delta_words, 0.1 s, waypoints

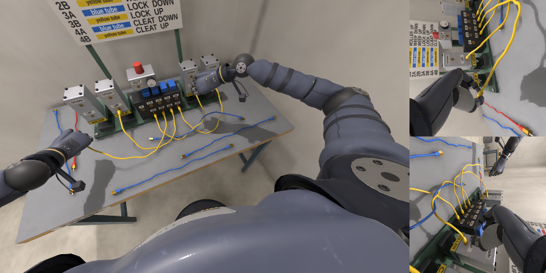R -26 412 493, -36 71 61, -86 1 -52, 13, tips 15 27 124, 15 66 125, 6 44 74, -10 40 66, -21 39 59. L -476 468 254, -60 70 40, -52 4 -85, 2, tips 15 -35 123, 16 -59 124, 6 -45 62, -10 -42 56, -22 -42 51. Base. Camera 600, 0 85 53, 100 0 0

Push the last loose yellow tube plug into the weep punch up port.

R near 1 open 1t500500500i501500500m500500500r500500500l500500500 L right 4 up 2 away 16 tipnear 1 cw 10 close 2t501495498i501505498m500500500r500500500l500500500 B500500500
